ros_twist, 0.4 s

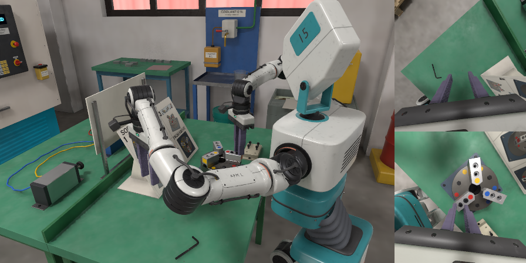R 325 28 135, 0 0 -100, 88 -47 0, 22. L 379 440 199, 0 0 -100, 99 -16 0, 50. Base. Camera -235 885 697, 61 -67 -42, -74 -67 -2

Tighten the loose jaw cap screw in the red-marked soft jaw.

right_twist: {linear: {x: 0.004, y: -0.001, z: 0.000}, angular: {x: 0.00, y: 0.00, z: 0.62}}
right_gripper: {position: 0.000}
left_twist: {linear: {x: 0.000, y: 0.000, z: 0.000}, angular: {x: 0.00, y: 0.00, z: 0.00}}
left_gripper: {position: 0.050}
cmd_vel: {linear: {x: 0.000, y: 0.000}, angular: {z: 0.000}}
